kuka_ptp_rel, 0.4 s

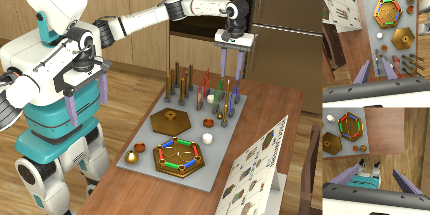R joints 118 32 -77 119 125 -101 93, 289 -97 1168, 0 0 -100, 0 -100 0, 128. L joints 113 47 -96 63 -81 106 -59, 541 390 1139, 0 0 -100, -97 -24 0, 44. Torso joints 400. Base. Camera 1096 -835 1997, -46 65 -61, 82 57 -1

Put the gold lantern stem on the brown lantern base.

L: PTP_REL {A1 -0.24, A2 0.08, A3 -0.03, A4 0.02, A5 -0.06, A6 -0.21, A7 -0.01}
L: GRIP(24.0)
